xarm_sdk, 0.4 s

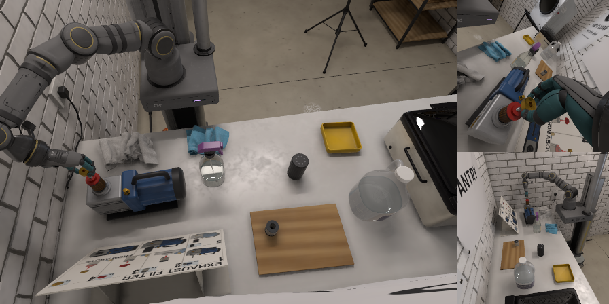R 489 -220 257, 0 0 -100, 14 99 0, 21, tips 12 23 104, 18 57 105, 3 56 105. Base. Camera 879 139 923, -51 6 -86, 14 99 -2
arm.set_servo_cartesian([488.6, -220.0, 256.6, 180.0, -0.1, 172.1])
arm.set_gripper_position(222)
arm.move_thumb(12.0, 22.8, 104.0)
arm.move_index(17.6, 57.3, 104.9)
arm.move_middle(3.0, 55.7, 105.5)
base.move(0.0, 0.0, 0.0)

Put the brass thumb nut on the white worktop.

arm.set_servo_cartesian([503.7, -189.1, 299.2, 180.0, -0.2, 156.7])
arm.set_gripper_position(63)
arm.move_thumb(12.6, 34.8, 101.0)
arm.move_index(16.9, 49.7, 103.0)
arm.move_middle(3.6, 50.7, 103.5)
base.move(-0.1, 0.0, 0.0)
